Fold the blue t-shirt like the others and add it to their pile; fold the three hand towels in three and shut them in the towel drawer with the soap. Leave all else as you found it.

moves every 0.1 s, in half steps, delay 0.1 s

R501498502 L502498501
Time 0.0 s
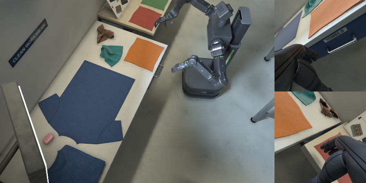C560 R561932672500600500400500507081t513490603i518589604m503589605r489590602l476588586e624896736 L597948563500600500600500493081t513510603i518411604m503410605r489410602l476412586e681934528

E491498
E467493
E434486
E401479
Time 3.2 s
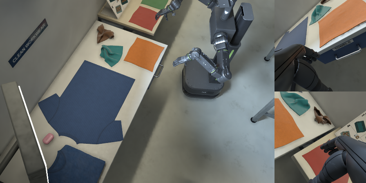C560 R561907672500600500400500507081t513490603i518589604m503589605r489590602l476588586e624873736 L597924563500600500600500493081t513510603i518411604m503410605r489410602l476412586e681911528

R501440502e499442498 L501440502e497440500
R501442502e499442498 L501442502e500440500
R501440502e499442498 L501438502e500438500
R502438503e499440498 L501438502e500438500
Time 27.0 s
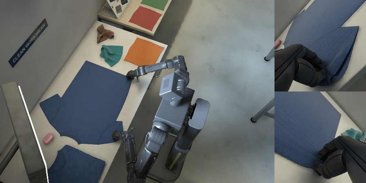C560 R494955540500600500407500538003t514536601i517550604m503552604r490550602l477551592e588888540 L475955413500600500588500453000t514463601i518451604m503450604r490451602l477450592e509899327

R504504499t500502500i500496500l500498500 L502504498t499505502i500500501m500499501
Rt499500500i500498500m500498500 Lt499505502l500501500
Rt499499501r500499500 Lr500501500l500501500
Rt499497501i500499500r500498500l500499500 Lt500503501
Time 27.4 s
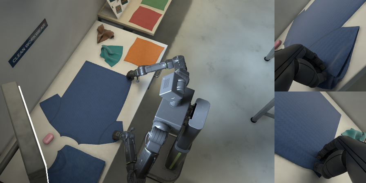C560 R494955540500600500408500538003t514535602i517549604m503551604r490548602l477549592e588888540 L475955413500600500588500453004t513468603i518451605m503451604r490454602l477452592e509899327

Rt499496501m500500501 Lt500503501r500501500l500501500
Rt499497501i500501500
Rt500497501 Lt500503501i500499501m500499501
hold
Rt500498501i500501501
Rt500500501 Lt500500501i499500500m500500501r500501500l500501500
Rt501513495i500494498m501497499 Lt501487495i499507497m500504499
Rt504529485i499485494m501492497r500499500l500499500 L502504498t504472485i499516493m500508496
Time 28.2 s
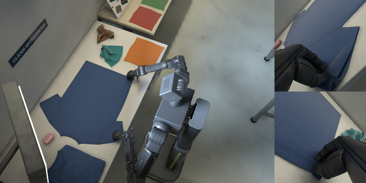C560 R494955540500600500407500538006t513531604i517549605m503550605r490546602l476548592e588888540 L475955413500600500588500453004t513468604i517452605m503451605r490455602l477454592e509899327

Rt506538472i499478488m501487494l500498500 Lt507462472i499523488m501512494r500501500l500501500
Rt506536474 Lt507464474
R502502500i500478489r500499500 Li499523488r500501500l500501500
Rt506536473i499477488 L500504500t507466474i498524487m499508496r500502500l500502500
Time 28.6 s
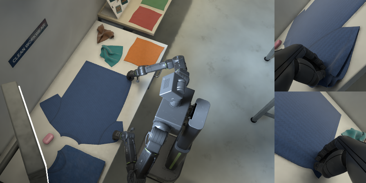C560 R494955540500600500408500538000t513536602i517548604m504548604r490545602l476546592e588888540 L475955412500600500588500453000t513462602i518452605m505457602r490456602l477455592e509899327

R502504500m500488494r500499500l500499500 Lt507466474i498525487m499509496
Ri499476488r500499500 Lt507469476i498525487r500502500l500502500
Rt506536473m500487494 Lt507483486i498516491r500502500l500502500
R502504498r500499500 Lt506486489
